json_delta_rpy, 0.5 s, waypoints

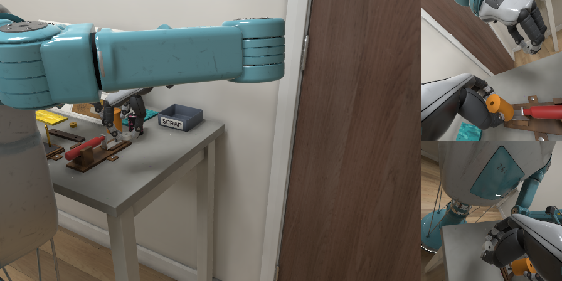R 358 -132 913, 0 1 -100, -57 82 1, 19, tips 15 29 124, 24 63 125, 6 64 125. L 459 4 898, 1 -2 -100, -57 82 -2, 35, tips 16 -23 124, 24 -73 125, 6 -72 125. Base. Camera -216 -665 1277, 78 43 -45, 49 -87 1

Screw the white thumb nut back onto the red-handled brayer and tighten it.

{"right": {"position": {"x": 0.2, "y": 0.2, "z": 0.2}, "grip": 0.04, "thumb": {"thumb_x": 0.1, "thumb_y": 11.0, "thumb_z": -3.0}, "index": {"index_x": -0.3, "index_y": -1.8, "index_z": -0.6}, "middle": {"middle_x": -0.3, "middle_y": -9.0, "middle_z": -3.9}}, "left": {"position": {"x": -0.5, "y": -0.3, "z": -32.3}, "rotation": {"roll": -0.1, "pitch": 0.0, "yaw": 0.0}, "grip": 0.21, "thumb": {"thumb_x": 1.1, "thumb_y": -11.9, "thumb_z": -2.7}, "index": {"index_x": -1.2, "index_y": 7.3, "index_z": -1.2}, "middle": {"middle_x": 0.2, "middle_y": 4.6, "middle_z": -1.4}}, "base": {"forward": 0.2, "left": 0.0, "turn_left": 0.0}}
